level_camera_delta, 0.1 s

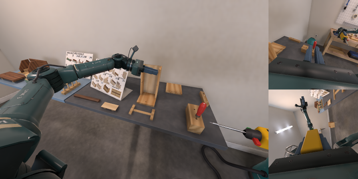R 379 255 128, -92 0 39, 0 100 0, 42. L 112 210 471, 96 23 -14, -14 0 -99, 10. Base. Head 23 34. Camera 556, 0 57 82, 100 0 0

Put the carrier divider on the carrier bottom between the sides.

R500499500500500500490 L499504502498498500500 B500500500
